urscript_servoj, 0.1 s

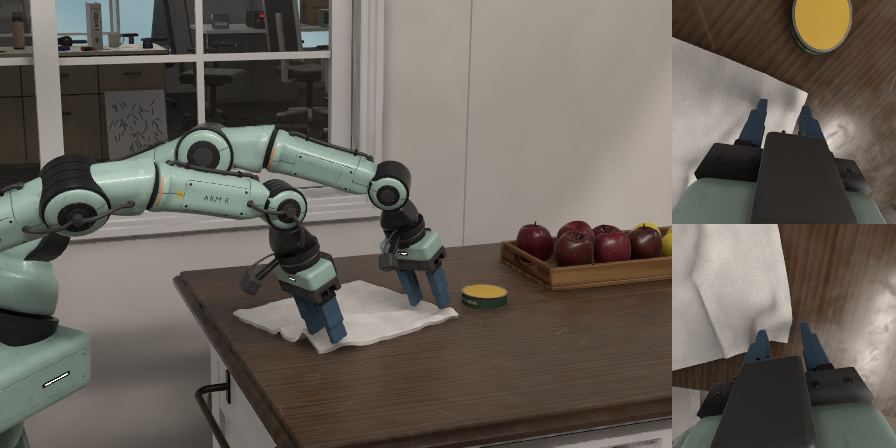R joints -37 70 12 47 -26 56 -14, 479 269 39, 19 31 -93, 90 -44 4, 46. L joints 12 50 -19 46 -19 56 63, 565 492 37, 20 33 -92, 97 -21 13, 46. Torso joints 340. Camera 1193 -1157 617, -43 87 -25, 90 44 1
servoj([-0.6388, 1.2161, 0.2048, 0.8202, -0.4593, 0.9758, -0.2450]) # right
rq_move(130) # right
servoj([0.2122, 0.8673, -0.3245, 0.8092, -0.3282, 0.9758, 1.0956]) # left
rq_move(130) # left
set_torso([0.340])

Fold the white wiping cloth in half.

servoj([-0.6457, 1.1731, 0.2103, 0.8227, -0.4517, 1.0180, -0.2486]) # right
servoj([0.1936, 0.8364, -0.3262, 0.7923, -0.3275, 1.0282, 1.0898]) # left
